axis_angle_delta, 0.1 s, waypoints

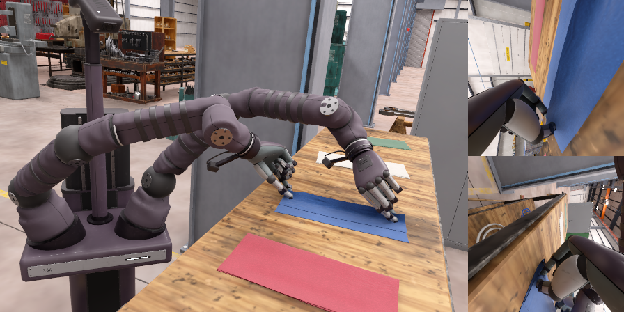R 502 448 1215, 48 54 -69, -75 67 1, 0, tips 14 30 140, 15 44 142, 6 35 72, -8 34 63, -22 33 57. L 661 623 1215, 48 52 -71, -73 68 0, 0, tips 15 -32 140, 15 -47 142, 7 -36 72, -9 -33 62, -22 -33 56. Camera 1225 18 1575, -89 34 -32, 33 94 7

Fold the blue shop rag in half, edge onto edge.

right position: -0.5 0.2 2.9; rotation: 0.01 -0.85 0.53 0.1; thumb: 0.3 2.3 -0.8; index: 0.5 -2.3 -1.2; middle: 0.0 0.1 -0.5; ring: 0.0 0.2 -0.4; little: -0.1 0.1 -0.4
left position: -0.4 0.2 3.0; rotation: -0.71 0.65 0.27 0.1; thumb: 0.2 -2.2 -0.8; index: 0.4 2.3 -1.2; middle: 0.0 -0.1 -0.6; ring: 0.0 -0.1 -0.4; little: -0.1 -0.2 -0.4
